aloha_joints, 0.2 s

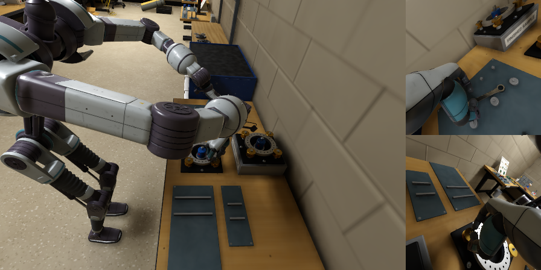R joints 107 19 -108 75 103 -105 -159, 694 -95 862, 0 -1 -100, -81 -58 0, 0, tips 24 43 134, 28 70 136, 9 56 79. L joints 93 60 -93 103 49 -42 45, 735 285 831, 0 0 -100, -96 26 0, 10, tips 24 -37 133, 26 -80 135, 8 -54 93. Torso joints 483. Base. Camera 548 -707 1554, 9 74 -66, 100 -5 8
[1.619, 1.050, -1.631, 1.795, 0.856, -0.738, 0.782, 0.08, 0.024, -0.037, 0.133, 0.026, -0.080, 0.135, 0.008, -0.054, 0.093, 1.876, 0.333, -1.888, 1.312, 1.804, -1.826, -2.780, 0.00, 0.024, 0.043, 0.134, 0.028, 0.070, 0.136, 0.009, 0.056, 0.079, 0.483, 0.000, 0.000, 0.000]

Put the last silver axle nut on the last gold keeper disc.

[1.599, 1.042, -1.630, 1.780, 0.837, -0.724, 0.791, 0.08, 0.025, -0.037, 0.133, 0.026, -0.080, 0.135, 0.009, -0.054, 0.093, 1.876, 0.333, -1.888, 1.312, 1.804, -1.826, -2.780, 0.00, 0.026, 0.052, 0.129, 0.029, 0.061, 0.131, 0.009, 0.056, 0.079, 0.483, 0.000, 0.000, 0.000]
